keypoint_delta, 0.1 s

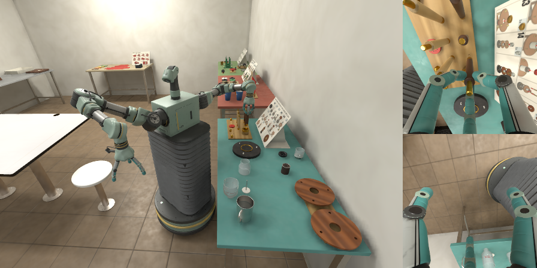R -397 647 759, 0 100 0, 68 0 73, 142, tips 0 -82 147, 71 41 147, -71 41 147. L 375 695 1517, 0 100 0, 96 0 29, 13, tips 0 14 145, 13 -8 145, -13 -7 145. Base. Camera 867, -2 50 86, 100 4 0

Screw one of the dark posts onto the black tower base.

R500500500500501500500500500m500500500 L511473464486501497513500501t500480488i474515481m525515482 B500500500
